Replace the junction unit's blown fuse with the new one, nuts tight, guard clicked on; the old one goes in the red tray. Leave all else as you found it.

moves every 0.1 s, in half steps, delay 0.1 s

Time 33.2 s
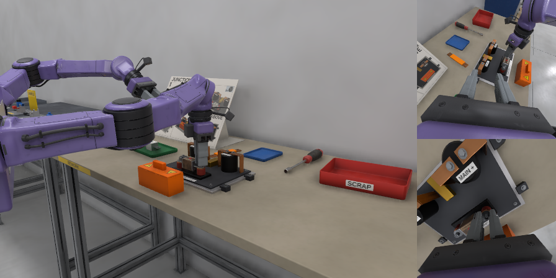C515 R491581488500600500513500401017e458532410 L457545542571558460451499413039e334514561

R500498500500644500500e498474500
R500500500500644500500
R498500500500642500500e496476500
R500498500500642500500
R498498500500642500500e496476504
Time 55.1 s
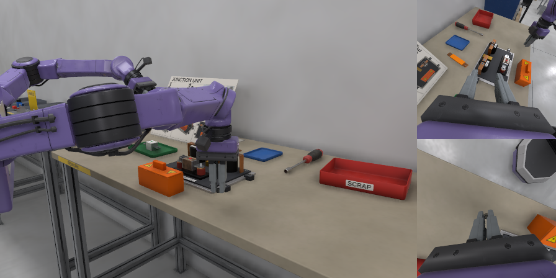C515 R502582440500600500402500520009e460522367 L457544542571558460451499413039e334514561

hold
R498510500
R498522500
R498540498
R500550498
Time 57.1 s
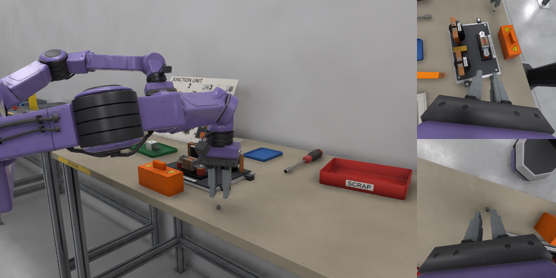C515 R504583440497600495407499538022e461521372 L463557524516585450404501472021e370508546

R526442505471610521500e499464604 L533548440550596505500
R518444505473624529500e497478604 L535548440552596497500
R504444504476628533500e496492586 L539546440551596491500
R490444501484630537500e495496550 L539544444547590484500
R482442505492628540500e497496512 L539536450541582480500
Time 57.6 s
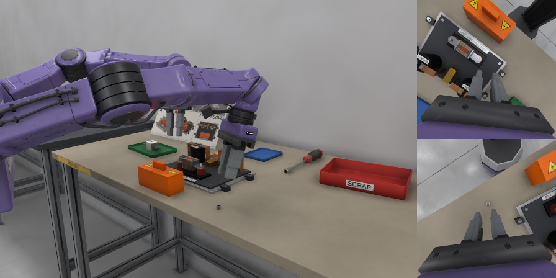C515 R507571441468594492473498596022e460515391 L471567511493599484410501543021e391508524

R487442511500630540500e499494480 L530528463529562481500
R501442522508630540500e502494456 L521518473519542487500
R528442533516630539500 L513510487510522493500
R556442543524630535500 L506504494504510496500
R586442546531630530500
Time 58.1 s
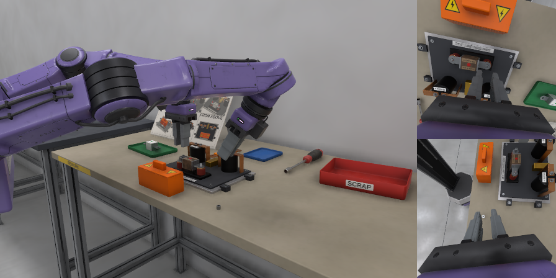C515 R509558446456580540565499576022e460514383 L476571505500600501428499570021e393507519

R606440547535630524500
R606444539537622516500
R597448531536610508500
R569462518528584501500e474472427
R542472508520560499500 L498498500
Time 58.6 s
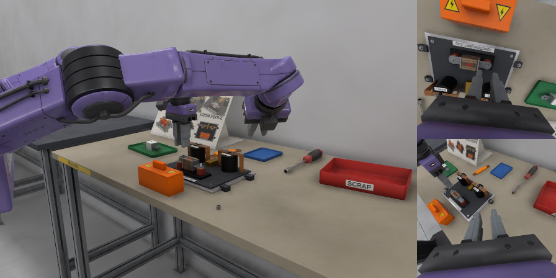C515 R530546454501561579600500499022e456508369 L476571505500600500428500570021e393507519

R520486503510532499500
hold
hold
hold
hold
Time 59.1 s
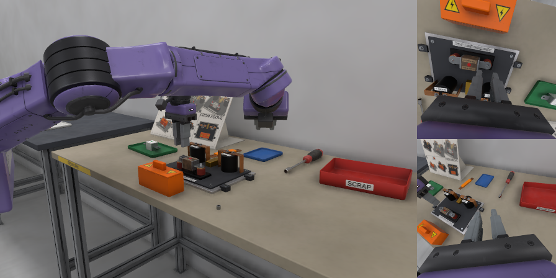C515 R532545454512558581599500485022e455507365 L475571505500600500428500570021e393507519

L498508498500500500495
L494520496
L492534492
L490542492
L492542492500498500500
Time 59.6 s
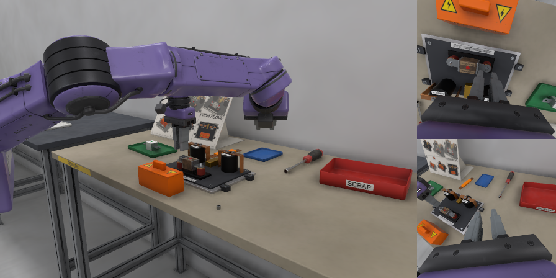C515 R532545454513558581599500485022e455507365 L474576504500600500428500570016e393509520

L494536496
L498526498
L500516500
L500508500
hold
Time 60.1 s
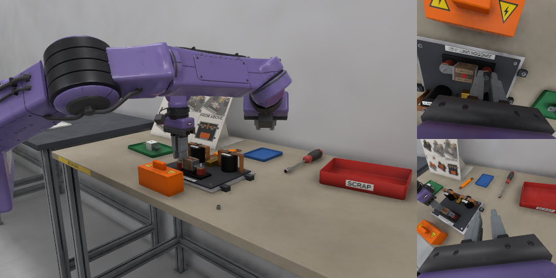C515 R532545454513558581599500485022e455507365 L474582503500600500428500569016e394511521

hold
hold
L500500500500500500483
hold
hold
hold
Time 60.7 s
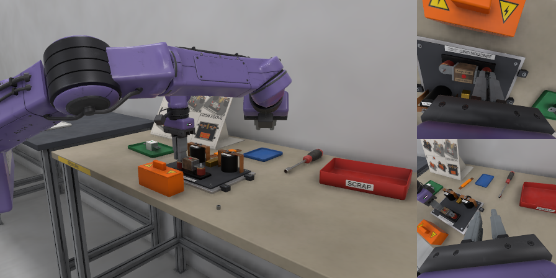C515 R532545454513558581599500485022e455507365 L474582503500600500428500569009e393511522

L500500500500492500500
L500500500500452500500
L500500500500406500500e500492492
L500500500500370500500
L500500500500360500500
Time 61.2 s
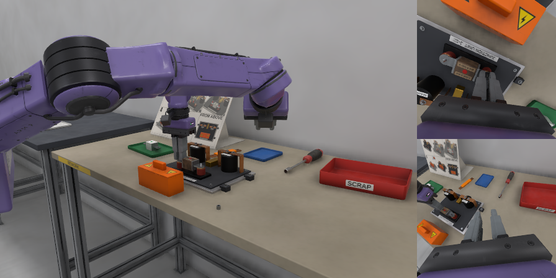C515 R532545454513557581599500485022e455507365 L474582503500600500402500520009e394510521

L500500500500356500500
L500500500500356500500
L500500500500356500500
L498500500500356500500e499488490
L498500500500358500500
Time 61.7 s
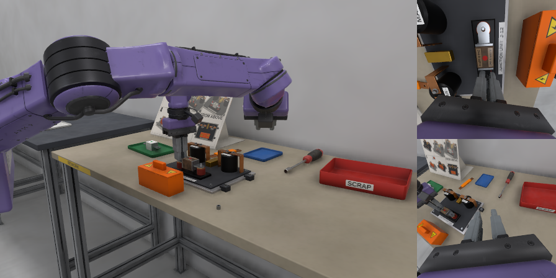C515 R532545454513558581599500485022e455507365 L474582503500600500429500430009e394509519

L498500500500356500500
L498500500502356500500
L498500500500356500500
L498500500500358502500e501488482
L498500500500358502500
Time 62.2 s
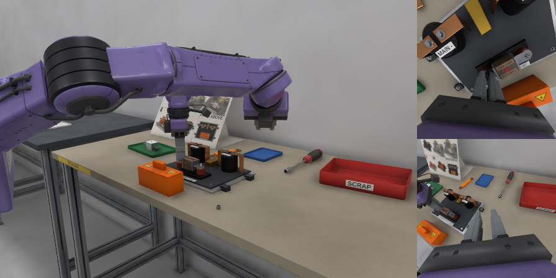C515 R532545454513558581599500485022e455507365 L474582504500600500539499408009e393506517

L498500498500356502500
L498500498500356500500
L498500498500356500500
L498500498500358500500
L498500498500356502500
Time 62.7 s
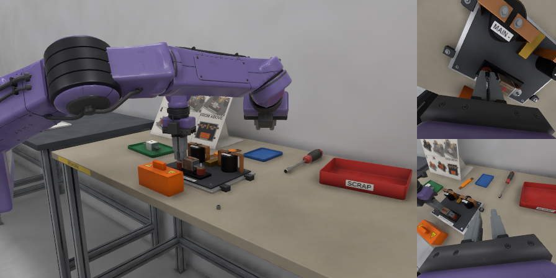C515 R532545454513558581599500485022e455507365 L474582504501600500600499492009e393504514

L498500498500356502500e501490476
L500500498500356502500
L500500498500358500500
L500500498500358500500
L500500498500364500500
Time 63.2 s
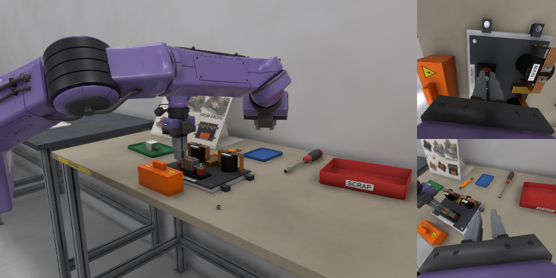C515 R532545454513558581599500485022e455507365 L474582504500600500562500579009e394502510

L500500498500404500500
hold
L500500500500488500500
hold
L500500500500500500500
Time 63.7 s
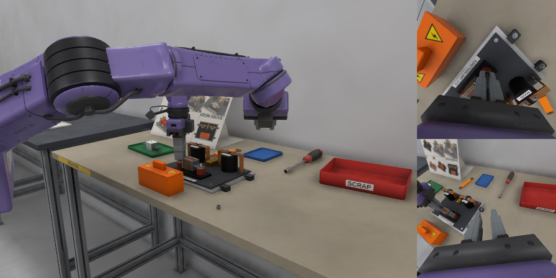C515 R532545454513558581599500485022e455507365 L474582504500600500524500597009e394501508

hold
hold
L502500498500500500510
L502500498500500500508
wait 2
L498500502500508500500
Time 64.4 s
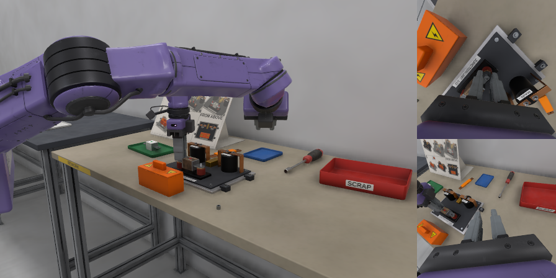C515 R532545454513558581599500485022e455507365 L474582503500600500524500597019e394502508

L498500502500548500500e500498504
L500500502500596500500
L500500500500630500500
L500500500500642500500
L500500500500644500500
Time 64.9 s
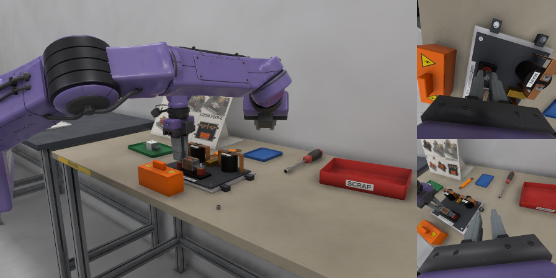C515 R532545454513558581599500485022e455507365 L474582503500600500579500562017e394502511

L500498500500644500500
L500500500500644500500e499510514
L500498500500642500500
L500500500500644500500
L500500500500644500500
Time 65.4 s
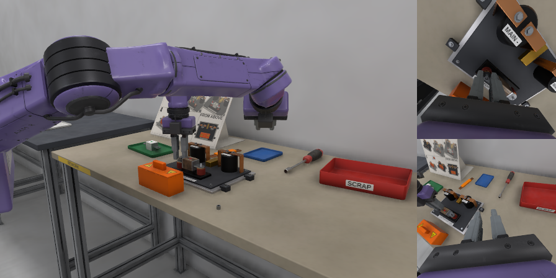C515 R532545454513558581599500485022e455507365 L474581504500600500591500458017e394505515

L500500500500644500500
L500500500500642500500e499508512
L500500500500642500500
L498500500500644500500
L498500498500644500500
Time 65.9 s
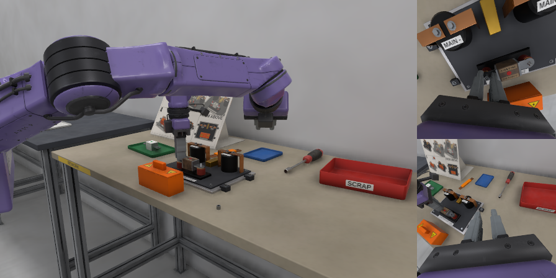C515 R532545454513558581599500485022e455507365 L474582504500600500505500400017e394507518

L500500500500644500500
L500500500500644500500e504506504
L500500500500644502500
L500500500500642500500
L500500500500642500500
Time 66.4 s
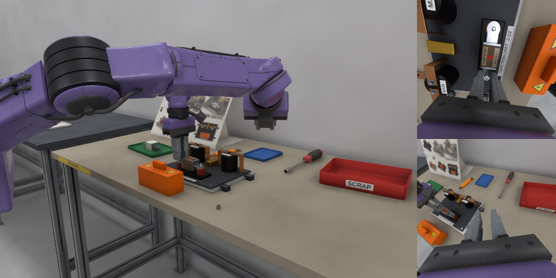C515 R532545454513558581599500485022e455507365 L474582503500600500414500450017e394509519

L500500500500642500500
L500500500500644500500
L500500500500644500500
L498500498500636502500e500504502
L500500500500596502500
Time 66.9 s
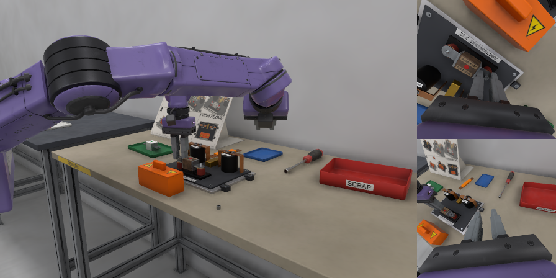C515 R532545454513558581599500485022e455507365 L474582504500600500415500552017e393510522

hold
L500500500500514500500
hold
hold
L500498500500498500483
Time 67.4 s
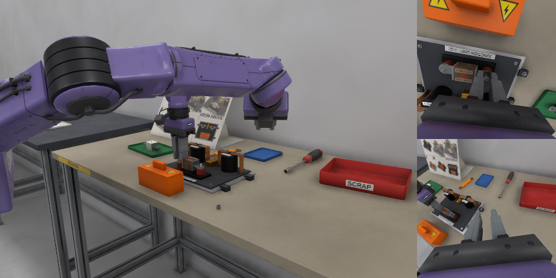C515 R532545454513558581599500485022e455507365 L474582503500600500428500570017e394510521

hold
hold
hold
L500500500500492500500
L500500500500452500500
L500500500500406500500
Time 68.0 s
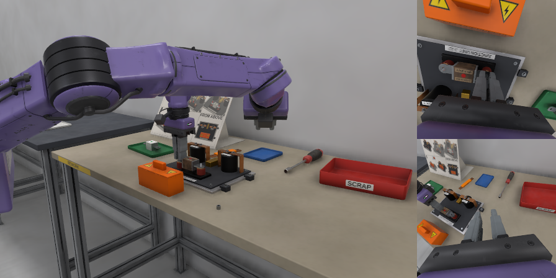C515 R532545454513558581599500485022e455507365 L474582504500600500426500567009e394510521

L500500500500370500500
L500500500500360500500e498490492
L500500500500356500500
L500500500500356500500
L500500500502356500500
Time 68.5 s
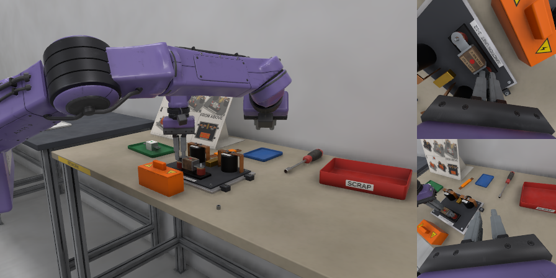C515 R532545454513558581599500485022e455507365 L474582504500600500403500477009e394509520

L500500500502358500500
L500500500500358500500
L500500500500356500500e499488488
L500500500500356500500
L500500500502356500500
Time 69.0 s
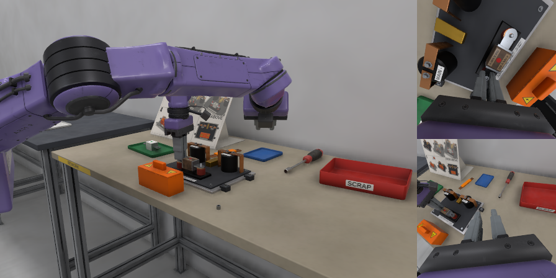C515 R532545454513558581599500485022e455507365 L474581504500600500476499403009e394507518

L500500500502356500500
L500500500502356500500
L500500500500356500500
L500500500500358500500e501488484
L500500500500358500500
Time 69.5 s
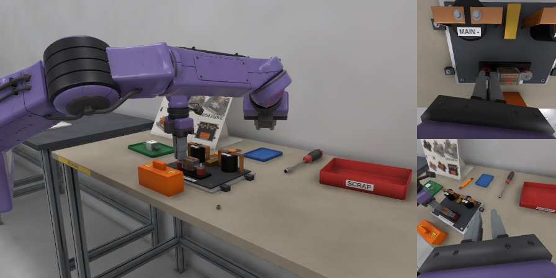C515 R532545454513558581599500485022e455507365 L474581504500600500575500434009e394505516

L500500500500358500500
L500500500500356500500
L500500500500356500500
L500500500500356500500e501488476
L500500500500356500500
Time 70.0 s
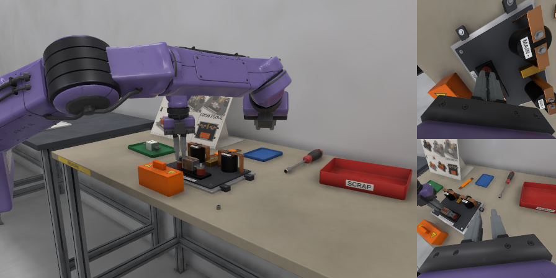C515 R532545454513558581599500485022e455507365 L474581504500600500594500535009e394503512

L500500500500356500500
L500500500500364500500
L500500500500406500500
L500500500500452500500
hold
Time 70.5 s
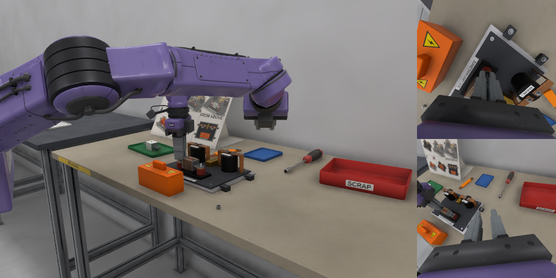C515 R532545454513558581599500485022e455507365 L474581504501600500526500596009e394501508

hold
hold
L500500500500500500510
L500500500500500500508
hold
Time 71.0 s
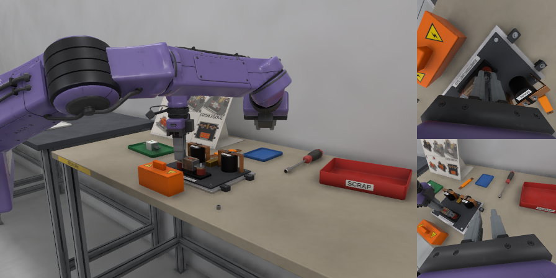C515 R532545454513558581599500485022e455507365 L474581504501600500524500597017e394501508

hold
L500498500500526500500
L500500500500572500500
L500500500500616500500
L500500500500638500500e501510516
L500500500500644500500
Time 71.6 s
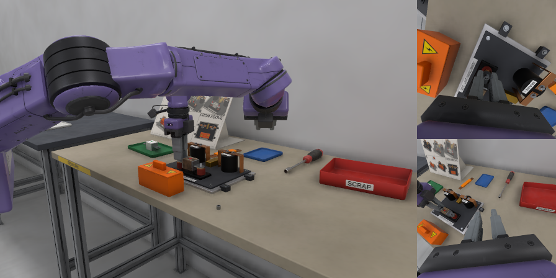C515 R532545454513558581599500485022e455507365 L474581503500600500564500577017e394502511

L500498500500644500500
L500500500500644500500
L500500500500642500500
L498500500500642500500
L498500498500644500500e499506512
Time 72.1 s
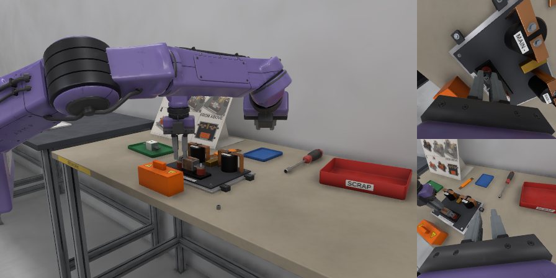C515 R532545454513558581599500485022e455507365 L474581504500600500598500479017e394505515

L498500498500644500500
L500500500500644500500
L500500502500644500500
L500500502500644500500
L500500500500644500500
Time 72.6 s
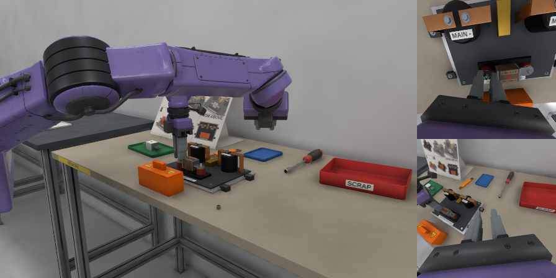C515 R532545454513558581599500485022e455507365 L474581504500600500526500404017e394507518

L500500500500642500500e500506508
L500500498498644500500
L500500500498644500500
L500500500500644500500
L500500502500642500500
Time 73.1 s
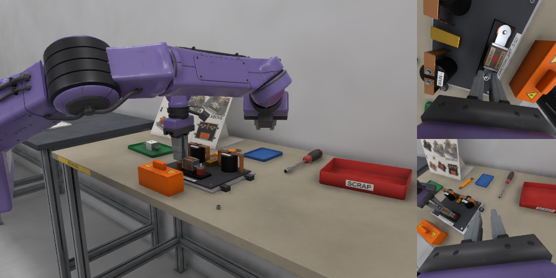C515 R532545454513558581599500485022e455507365 L474581503500600500427500432017e394509520

L500500500500642500500e498502502
L500500500500644500500
L500500500500644500500
L500500498500644500500
L500500498500618500500
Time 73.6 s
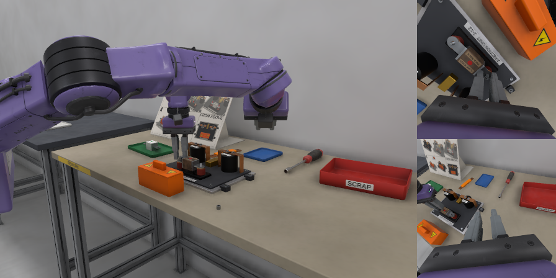C515 R532545454513558581599500485022e455507365 L474581504500600500406500534017e393510521

L500498500500572500500
hold
hold
hold
L500500500500498500483
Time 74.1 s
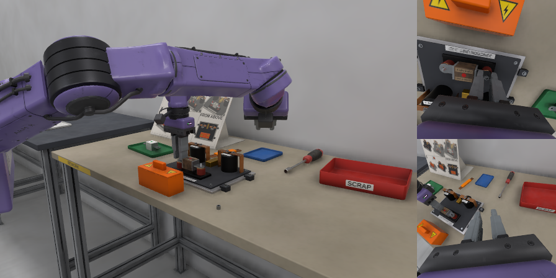C515 R532545454513558581599500485022e455507365 L474581504500600500428500570017e393511522

hold
hold
hold
L500500500500492500500
L500500500500452500500
